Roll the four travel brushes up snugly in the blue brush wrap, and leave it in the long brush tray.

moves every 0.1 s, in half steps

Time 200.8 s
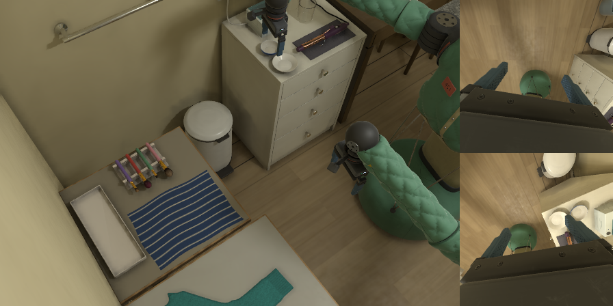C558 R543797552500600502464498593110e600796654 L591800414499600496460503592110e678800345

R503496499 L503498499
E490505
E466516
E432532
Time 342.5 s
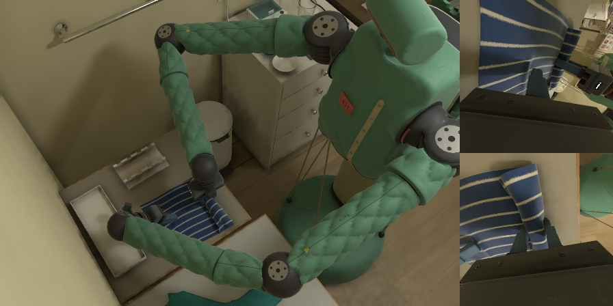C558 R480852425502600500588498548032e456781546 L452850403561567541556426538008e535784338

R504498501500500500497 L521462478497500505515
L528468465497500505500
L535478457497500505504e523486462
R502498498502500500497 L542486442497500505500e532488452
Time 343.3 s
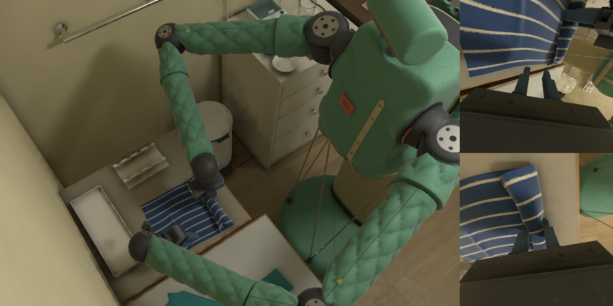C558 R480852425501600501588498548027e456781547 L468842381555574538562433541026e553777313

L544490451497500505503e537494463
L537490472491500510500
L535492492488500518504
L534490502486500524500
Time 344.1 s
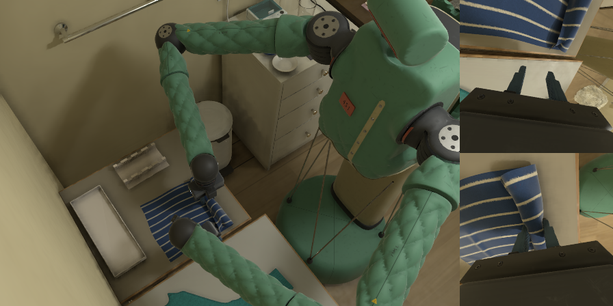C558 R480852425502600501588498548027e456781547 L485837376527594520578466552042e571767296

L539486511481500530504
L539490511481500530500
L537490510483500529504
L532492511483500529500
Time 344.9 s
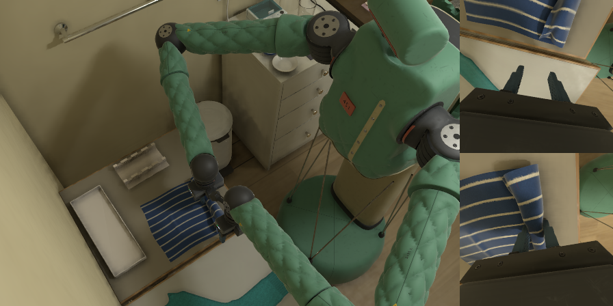C558 R480852425502600501588498548026e456781547 L499832381482598492582520554050e581758289

L525494516481500530503
L523492517481500529500
L522492519481500530500
L518492519481502530500
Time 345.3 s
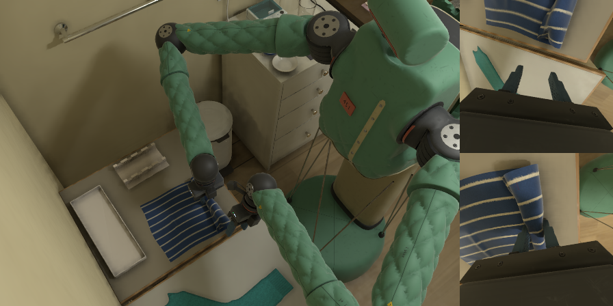C558 R480852425502600501588498548026e456781547 L504830385463591480575542551053e579759290

L516492520481502530500
L514492522481500529500e469510518
L512490521481500529500e464510523
L510490521481500530505e464514525
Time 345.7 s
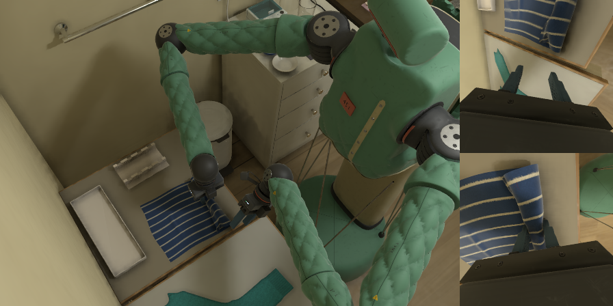C558 R480852425502600501588498548026e456781547 L507828391442574467562567541053e573761294

L508490518481500530503e463516528
L505490515481500530500e460512530
L503492515481500530500
L500492516481500530500
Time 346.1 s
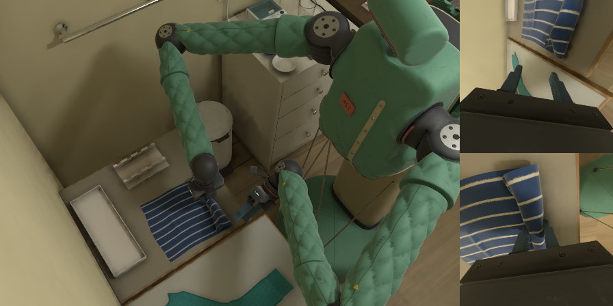C558 R480852425502600501588498548026e456781546 L509826395427554458544584530056e564765301

L500494516481500530500
L500496516483500531500
L500498518483500529500
L499498520489502522500e505572513
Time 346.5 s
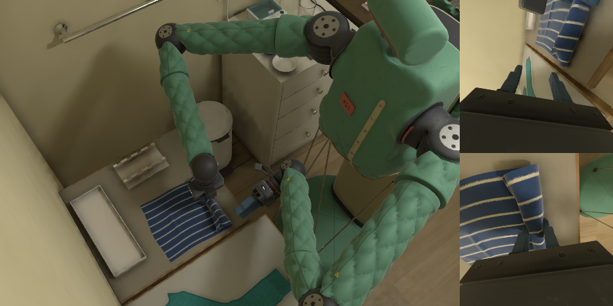C558 R480852425502600501588498548026e456781546 L509826399418533453527594520056e554769309

L499498514493502515500e561630485
L504500499491498512500e587646479
L505498495491498512500e572610490
L502498500493500511500e546572498
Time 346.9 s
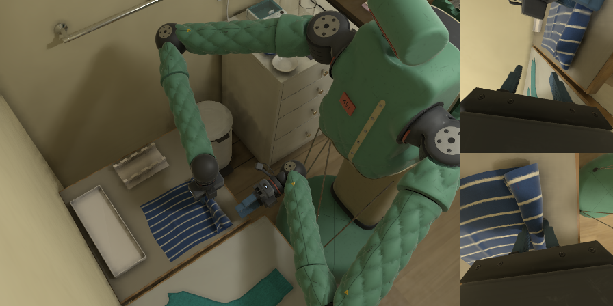C558 R480852425502600501588498548026e456781546 L510826401416521451517598514056e568795308

L499498506491500512500e532558503
L498502510487500520500e532564511
L499502512484500527500e529560517
L502502511484500525500e519546515
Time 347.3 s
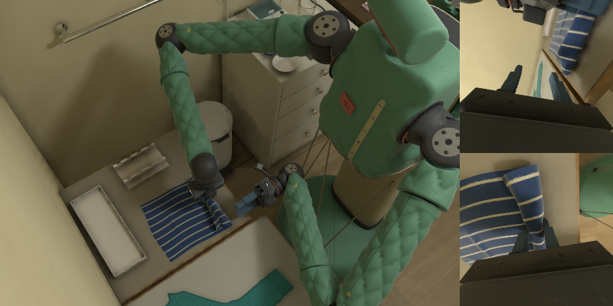C558 R480852425502600501588498548026e456781547 L509828404414506449504600506056e573809311

L500500508490500516500e510526509
L501498504496500509500e505512503
Le504502499
hold
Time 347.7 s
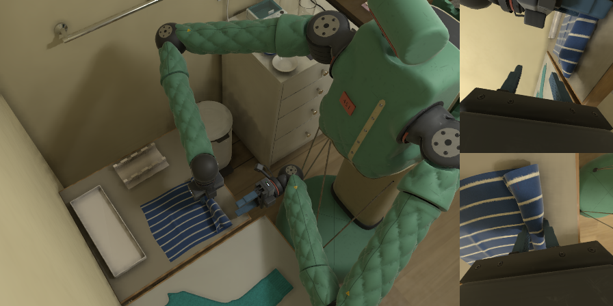C558 R480852425502600501588498548026e456781546 L510828405414497449496600501056e574812312

hold
R502496498500500500497
hold
R504496501503500495500
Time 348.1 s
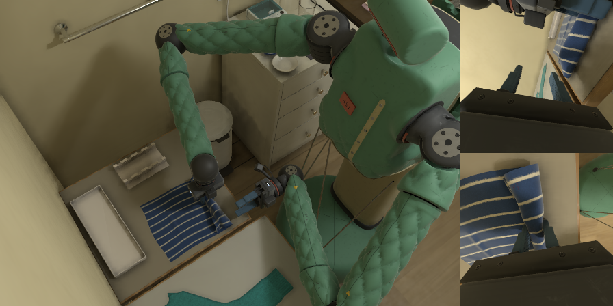C558 R480852425502600501588497548026e456781546 L510828405414497449496600501056e575812312

R504492501507500489500
R504492501507500485500
R506492501510500484500
R506494501510500482500
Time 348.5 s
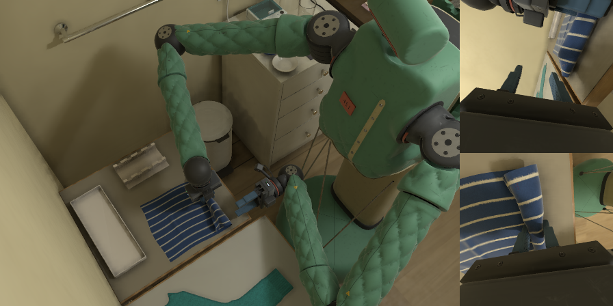C558 R480852425512599507587486548026e455781545 L510828405414497449496600501056e575812312

R504492501511498480500
R504492501513498478500
R506492501514500476500
R506492501514500476500
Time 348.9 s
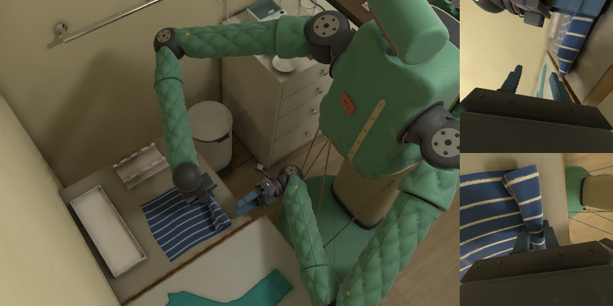C558 R480851426530594517582466546026e455781541 L510828405414497449496600501056e574812312

R506492501514498474500
R506490501516498473500
R506490501516498473500
R506488501516500473500e495508466
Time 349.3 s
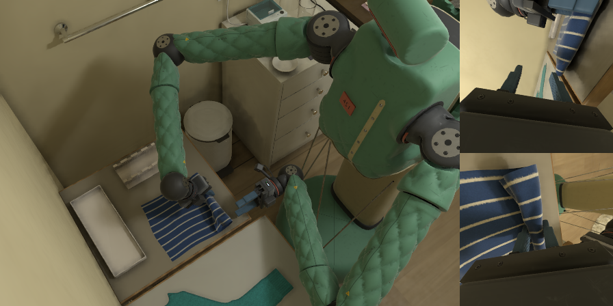C558 R481850426548583528572444541025e454783536 L510828405414497449496600501056e574812312

R507484504516500473500
R505482503517498471500
R505484503517498471500
R506482501519498471500e493500459
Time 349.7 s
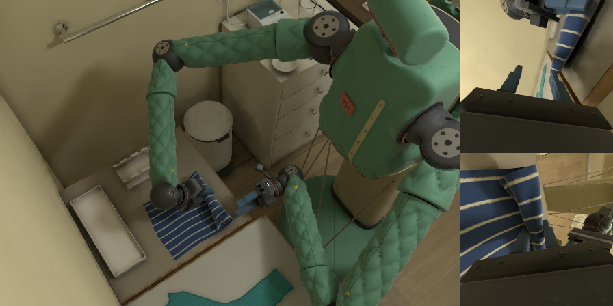C558 R482848427562569536560428535025e454785531 L510828405414497449496600501056e574812312

R506480499519498471500e488482454
R504478499517500471500e488476454
R506480501516500473500e489478457
R506480501516498475500e492478455
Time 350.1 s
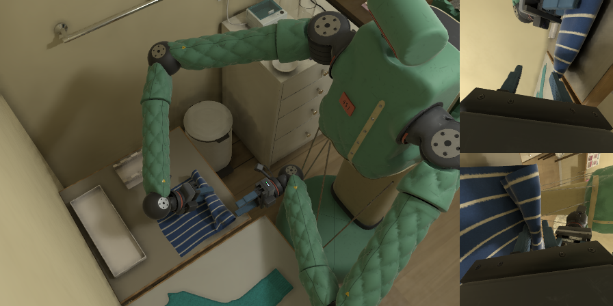C558 R483845427576546546540411523023e451780524 L510828405414497449496600501056e574812312

R506480501516498475497e492478455
R506480501516500475500e492478455
R502498500500500502500e502506492 L502498498
R500502498491500512497
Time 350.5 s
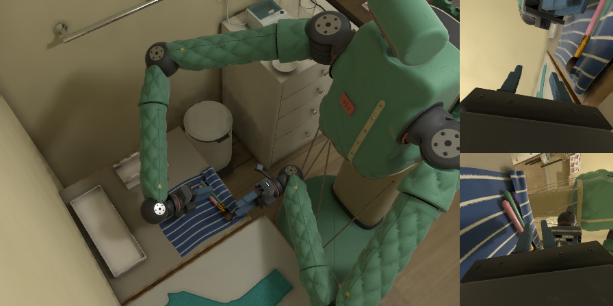C558 R483843427580536548531407518020e450776519 L509828405414497449496600501056e574812312

hold
L504498501
hold
L502498498500500500497
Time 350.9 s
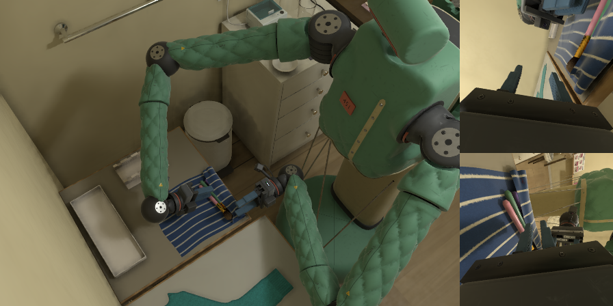C558 R484843427579539548534408520017e450777520 L510828405414497449496600501056e575812312

R504496499499500506500 L506498501500500500508
R508496502493500511497 L511500507500500500497e510514500
R509496504490500518508 L518502510502500498500e518526502
R511496505486500526500 L522504511503500497500e521530505
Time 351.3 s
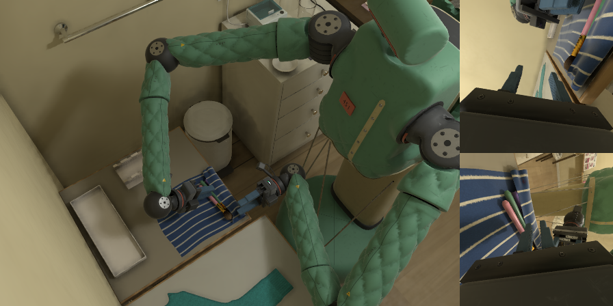C558 R484843428574550545543413525015e450775523 L512828406414499449497600502050e576815313

R516496504483500529508 L520504511503500497500e523530505
R515496506481500529508 L517504508500500498497e526528504
R512498503481500529500 L511502505e520520502
R512498503483500529500
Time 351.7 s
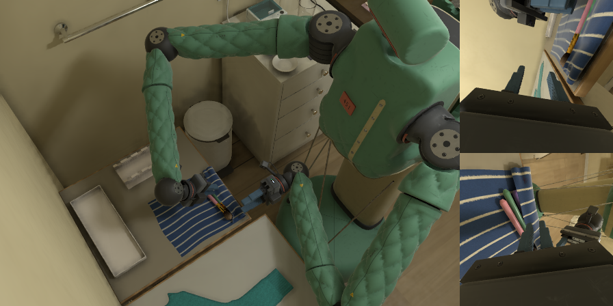C558 R487842429563568538558426535013e450770529 L514829408414500449499600503047e580820314

R514500503483498529497
R514500503483500529500
R513500505481500529497
R513500505481500529500
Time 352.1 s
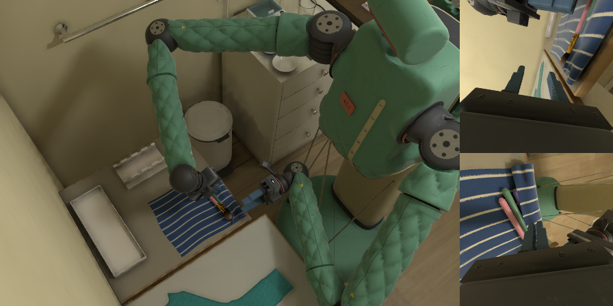C558 R489842429546584528572446544004e450766536 L514829408414500449499600502047e580821314

R513504505483500529500e502486519
R512506503483500529500
R512506501483500529500
R512506503481500529497
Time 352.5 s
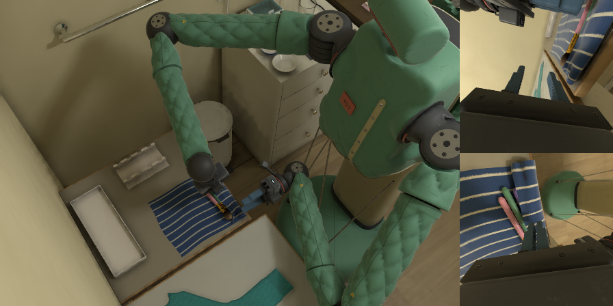C558 R491844430524596515582472550000e451764540 L514829408414500449499600502047e580821314

R512508503481500529500
R514508503483500529500
R512508503486500526500
R510504502488500518500
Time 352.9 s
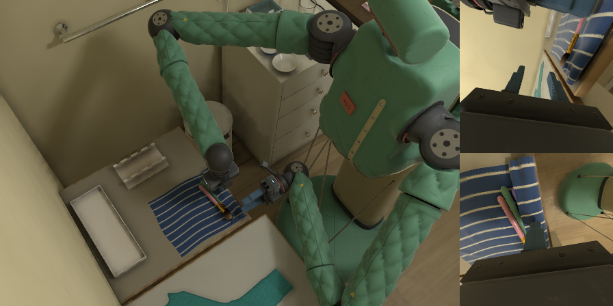C558 R493845431504600503585495552000e452764544 L514829408414500449499600502047e580820314

R506500501491500510500
hold
R502498498
hold
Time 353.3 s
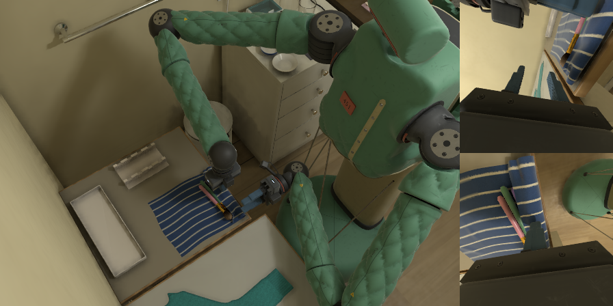C558 R493846431501600500585499552000e453765546 L514829408414500449499600502047e580820314

hold
R504500499
R504502501
R502504500
R502506500e497496493
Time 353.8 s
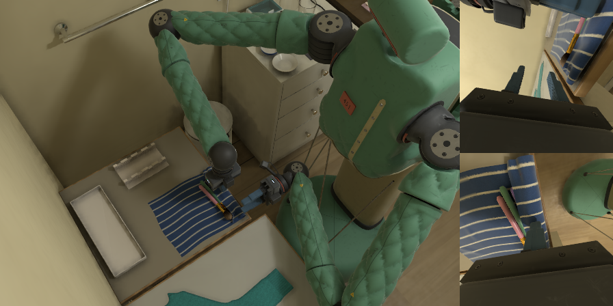C558 R493846431501600500585499552000e453765546 L514829408414500449499600502047e580820314

R502506498e498500491
R502504498
R502504498
R504504501
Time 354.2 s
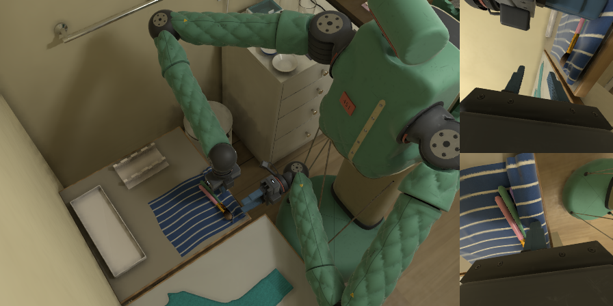C558 R493848431502600501585498552000e452765545 L514829408414500449499600502047e580821314

R504504501
R502506500
R502498500
hold
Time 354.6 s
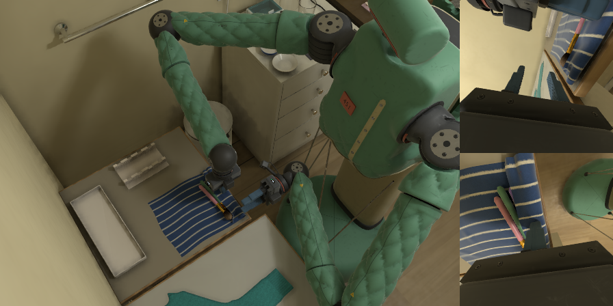C558 R494849431501600501585498552000e452766545 L514829408414500449499600502047e580821314

R502498498
hold
hold
hold
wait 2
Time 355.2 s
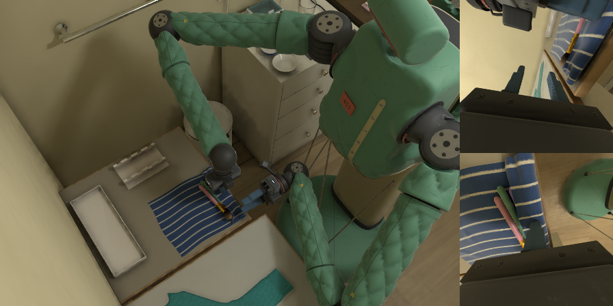C558 R493849431502600501585498552000e452766545 L514829408414500449499600502047e580821314

hold
R502500500
R500500498
R497500495
R493500494
R493500494
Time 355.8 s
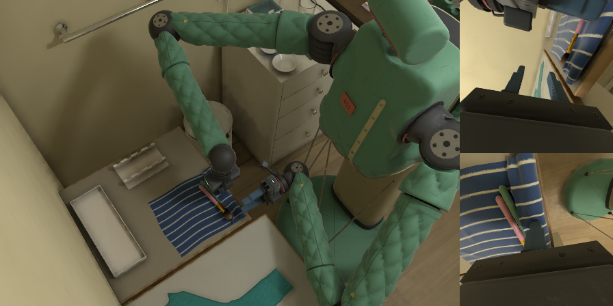C558 R493849431502600501585498552000e452766545 L514829408414500449499600502047e580821314

R493500494
R493500494
R493498494
R493500494
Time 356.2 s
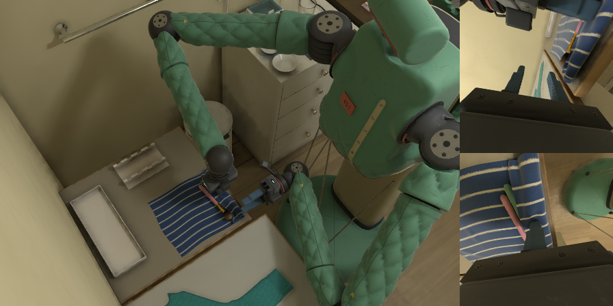C558 R491849429502600501585498552000e452766544 L514829408414500449499600502047e580821314

R493500494
R493498494
R493496494
R494498492
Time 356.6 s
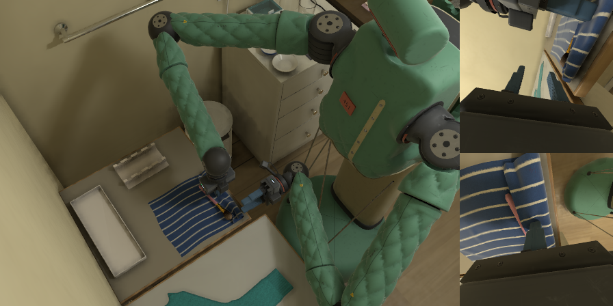C558 R489849428502600501585498552000e452766544 L514829408414500449499600502047e580821314

R494500492
R493500494
R493500494
R495500495
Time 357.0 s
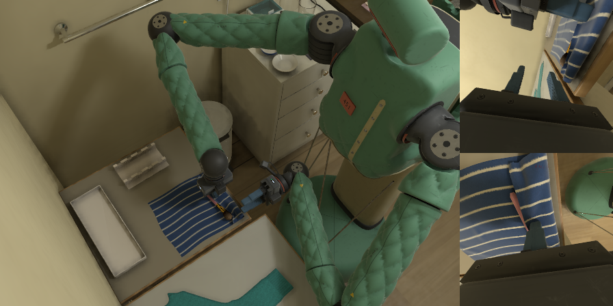C558 R487849427502600501585498552000e452766543 L514829408414500449499600502047e580821314

R495500495
R493498494
R492498492
R494500492
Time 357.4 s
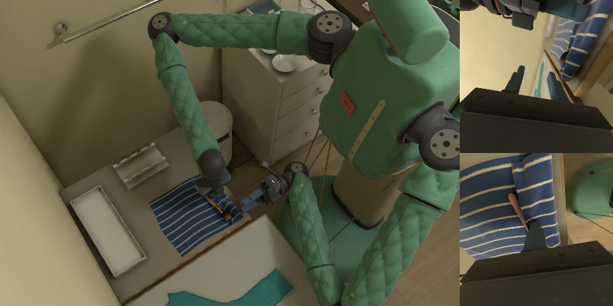C558 R485849426502600501585498552000e452766542 L514829408414500449499600502047e580821314

R497498495
hold
R502500498
hold
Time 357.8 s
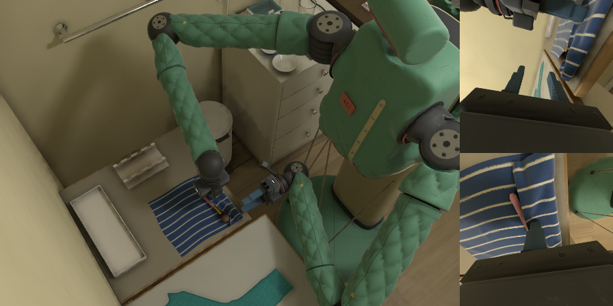C558 R484849425502600501585498552000e452766542 L514829408414500449499600502047e580821314

hold
hold
R500498498
R497498495
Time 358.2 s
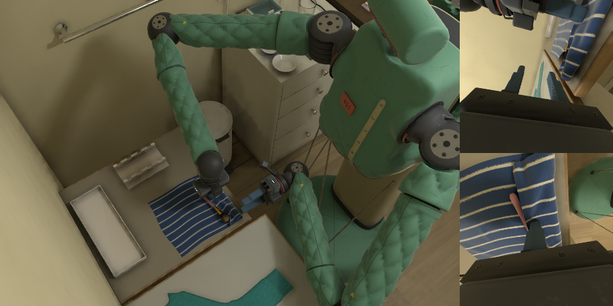C558 R484849425502600501585498552000e452766542 L514829408414500449499600502047e580821314

R495500493
R495498495
R493498494
R493498494
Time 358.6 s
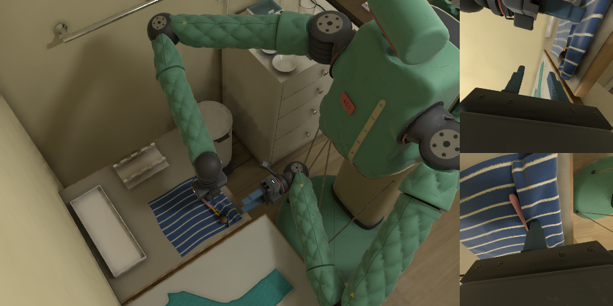C558 R482849424502600501585498552000e452766542 L514829408414500449499600502047e580821314

R494498492
R494500492
R495498495
R495498495
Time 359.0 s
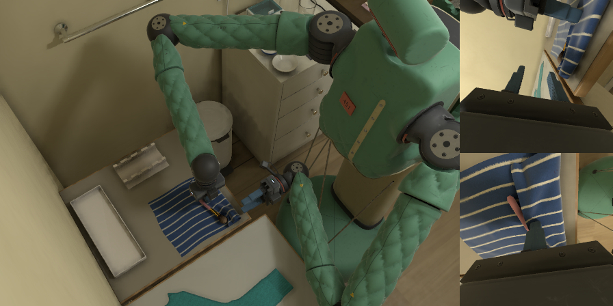C558 R480849423502600501585498552000e451766541 L514829408414500449499600502047e580821314

R493500494
R495498495
R497498497
hold
